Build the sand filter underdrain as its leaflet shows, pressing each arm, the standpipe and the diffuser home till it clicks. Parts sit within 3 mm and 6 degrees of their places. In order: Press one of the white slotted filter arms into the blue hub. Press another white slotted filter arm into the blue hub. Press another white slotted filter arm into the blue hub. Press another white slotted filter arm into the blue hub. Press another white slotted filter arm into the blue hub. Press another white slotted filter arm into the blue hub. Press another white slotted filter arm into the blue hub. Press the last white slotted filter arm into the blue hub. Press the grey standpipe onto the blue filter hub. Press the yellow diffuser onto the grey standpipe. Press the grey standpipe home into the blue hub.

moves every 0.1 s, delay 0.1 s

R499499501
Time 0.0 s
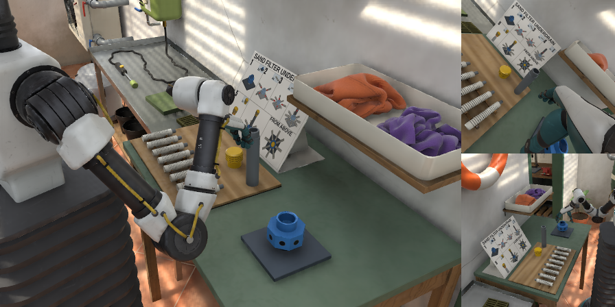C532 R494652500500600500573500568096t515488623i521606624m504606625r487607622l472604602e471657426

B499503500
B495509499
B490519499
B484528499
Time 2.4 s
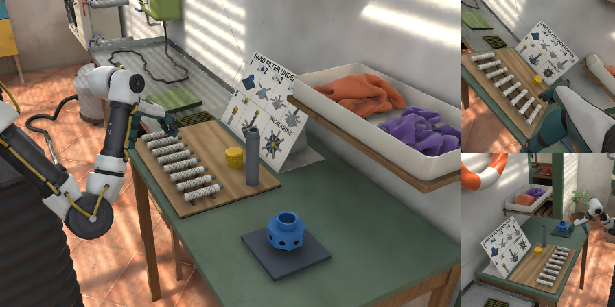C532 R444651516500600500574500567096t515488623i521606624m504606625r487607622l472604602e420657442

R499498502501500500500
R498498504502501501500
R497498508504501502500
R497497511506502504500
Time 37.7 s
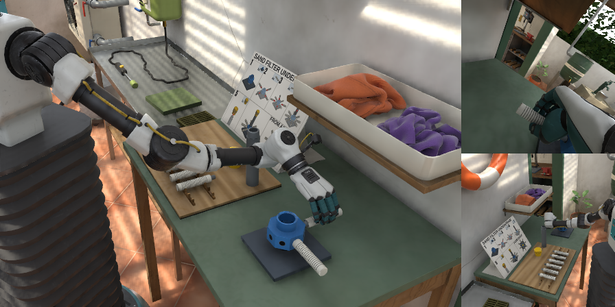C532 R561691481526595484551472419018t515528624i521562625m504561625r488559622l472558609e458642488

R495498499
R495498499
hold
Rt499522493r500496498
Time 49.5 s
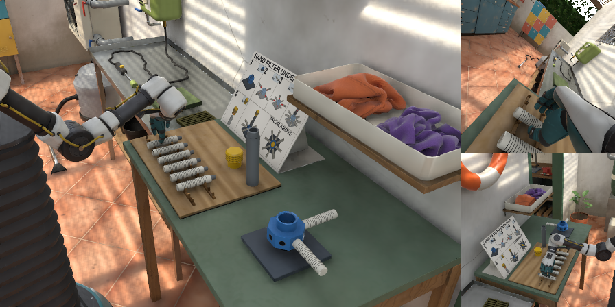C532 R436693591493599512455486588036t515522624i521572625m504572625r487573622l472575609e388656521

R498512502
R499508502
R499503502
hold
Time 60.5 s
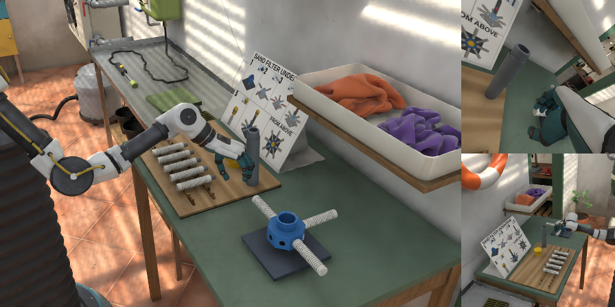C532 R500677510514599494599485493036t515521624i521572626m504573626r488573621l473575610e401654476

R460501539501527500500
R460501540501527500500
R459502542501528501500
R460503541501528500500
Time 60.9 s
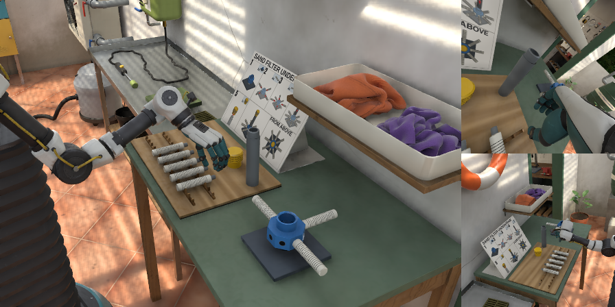C532 R484677526512599491589485457036t515521624i521572626m504573626r488573621l473575610e392660500

R463506538501528500500
R465510535501528500500
R470512529501526500500
R476513523501524499500
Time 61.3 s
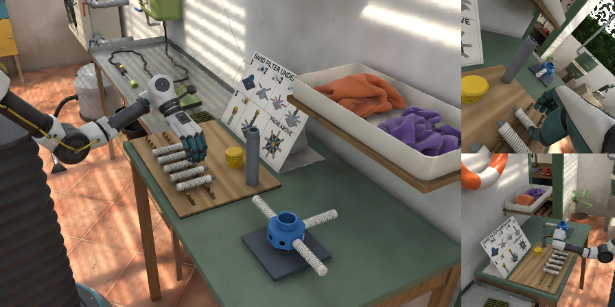C532 R470681541509599488565486425036t515521624i521572626m504573626r488573621l473575610e385658521

R485514514500518499500
R492515506500511500500
R497512501501506501500
R499506499501502500500
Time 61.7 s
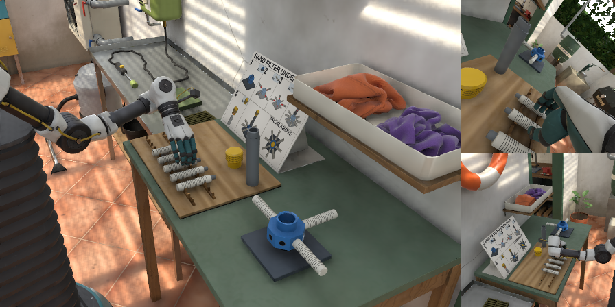C532 R465687546507599487547485413036t515521624i521572626m504573626r488573621l473575610e384654529

R499500500
hold
R498497501500500500500
hold
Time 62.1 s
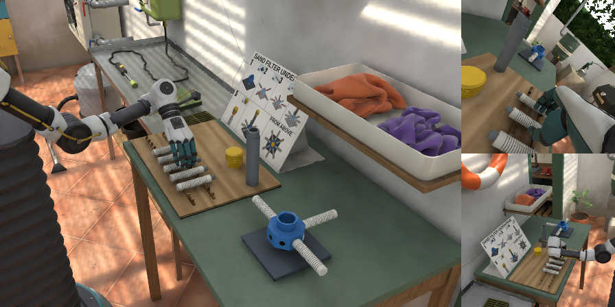C532 R465688546507599487546486412036t515521624i521572626m504573626r488573621l473575610e384654529

hold
hold
R501509500
R502519499
R502522499
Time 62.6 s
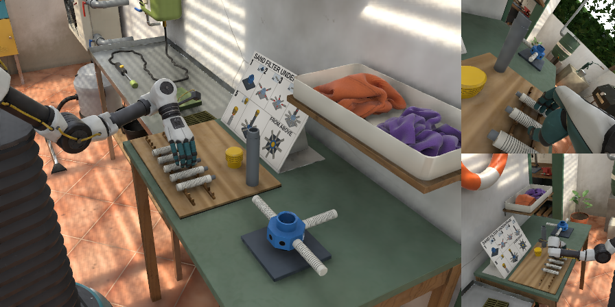C532 R465689546507599487546486412036t515521624i521572626m504573626r488573621l473575610e384654529

R501516498
R500511499
R499508499
R499504499
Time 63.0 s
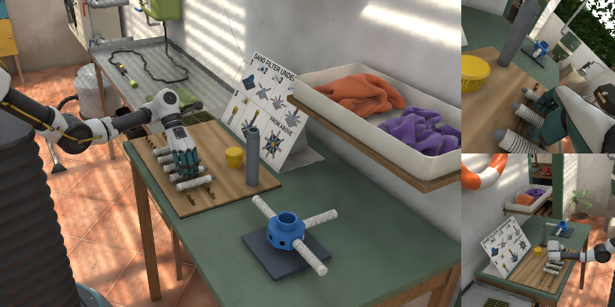C532 R466697545506599487546486412036t515521624i521572626m504573626r488573621l473575610e385654528

hold
hold
Rt500505500i500494500m500494500r500495500l500497500
hold
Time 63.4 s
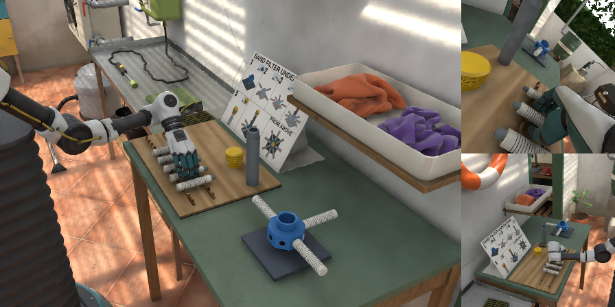C532 R466699545507599487546486412036t515521624i521572626m504573626r488573621l473575610e385654528

Rt500505500i500493500r500495500l500497499
Rt500505500i500493500m500494500r500495500l500496499
Rt500504500i500493500m500494500r500495500l500495500
Rt500504500i499498499m500494500r500495500l500495500
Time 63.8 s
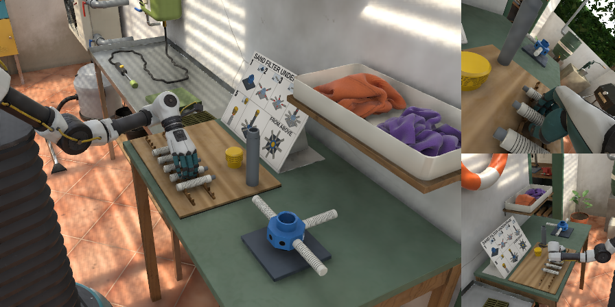C532 R466698545507599487546486412025t515526624i522565626m504567626r488567621l473571609e385654528

R498498501t500504499i499495498m500499499r500492500l500490500
R498495501t501513496i499491497m500497498
R498490501t502521493i499487496m501495497r500497499
R498483501t502523492i499486496m501494498r500495498
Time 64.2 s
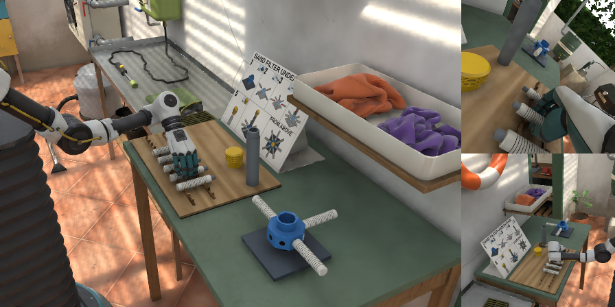C532 R466698545507599487546486412021t515528625i521563626m504564626r487562623l472561609e385654528

R498478501t502523492r501494498l500499500
R499475500i500485495m500494498r501496499
R499476500
R499483499r500496498
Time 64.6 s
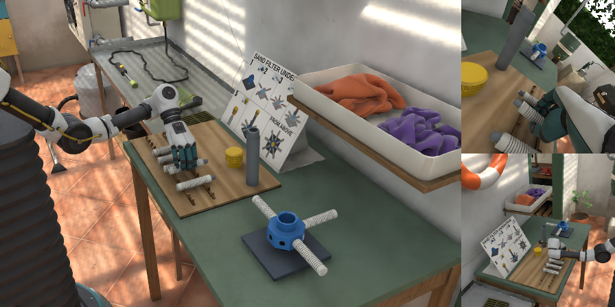C532 R466691545507599487546486412019t516530624i520563626m504563625r488561622l472559609e385654528

hold
hold
hold
Rt500522493m500495498r501497499
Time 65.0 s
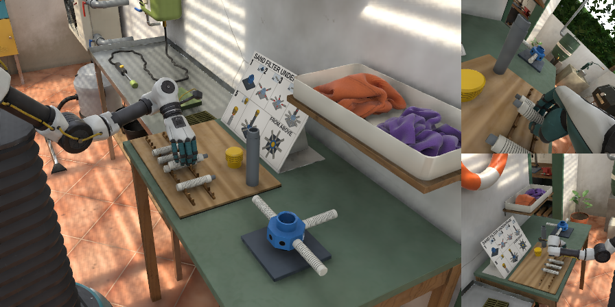C532 R466687545507599487546486412019t516530624i521563626m504563625r487561622l472558609e385653528

R501493493
R506484480499499500500
R512480465
R517483453499499500500
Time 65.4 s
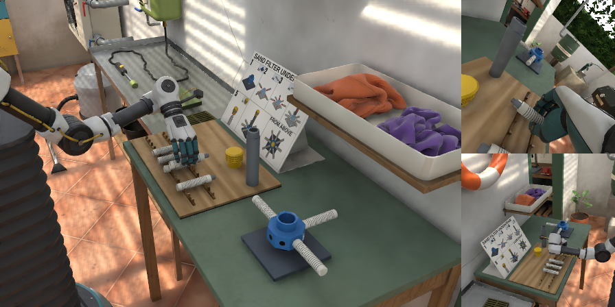C532 R468683540507599487546485413019t516529624i521563626m504563625r488561622l472558609e386654526

R520488447498499500500
R521492444t499522492
R522495444498499500500
R523497444
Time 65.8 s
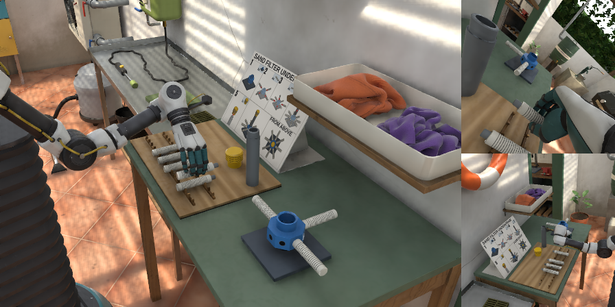C532 R475680521507599485547484413019t516529624i521563626m504563625r488561622l472558609e392657512

R523498443498499500500
R523498444
R521500446499499500500
R522501445499499500500
